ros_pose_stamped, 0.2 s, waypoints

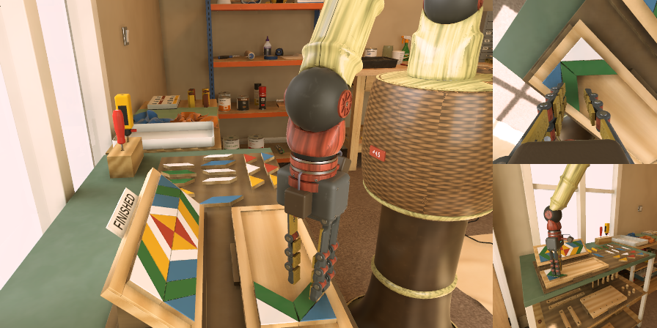R 593 344 69, 0 0 -100, 52 -86 0, 33. Base. Camera 837 759 445, -31 -88 -37, -94 34 -1
pose: {position: {x: 0.5934, y: 0.3438, z: 0.0693}, orientation: {x: -0.964, y: -0.267, z: 0.001, w: 0.000}}
gripper: {position: 0.0332}
base: {forward: 0.0000, left: 0.0000, turn_left: 0.000}

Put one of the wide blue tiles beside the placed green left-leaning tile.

pose: {position: {x: 0.5895, y: 0.2488, z: 0.0769}, orientation: {x: -0.982, y: -0.189, z: 0.000, w: 0.001}}
gripper: {position: 0.0432}
base: {forward: 0.0003, left: 0.0008, turn_left: 0.000}
